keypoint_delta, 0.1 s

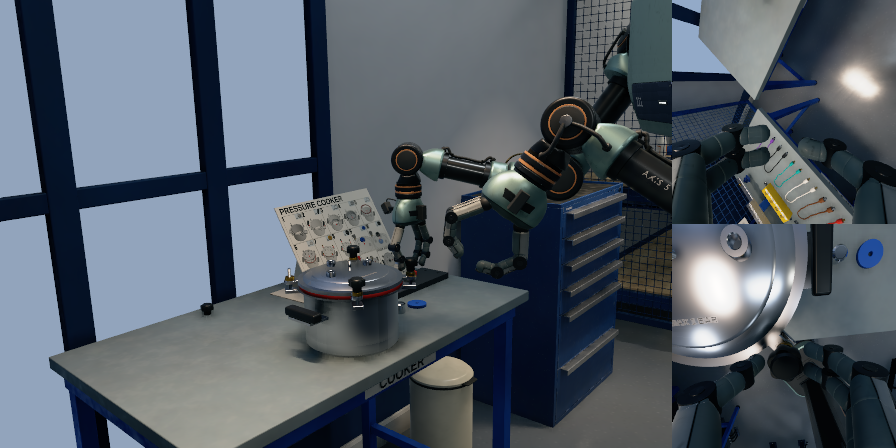R 155 365 1316, 1 100 0, 74 -1 68, 39, tips 0 -28 146, 12 28 147, -12 27 147. L 179 237 830, -57 81 12, 80 58 -17, 25, tips 0 22 130, 12 -20 131, -12 -20 130. Base. Camera 556, -1 20 98, 100 4 0

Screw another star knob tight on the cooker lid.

R501500499524499481476499522t500500500i500501500m500501500 L500500500t500501500i500500500m500500500 B500500500
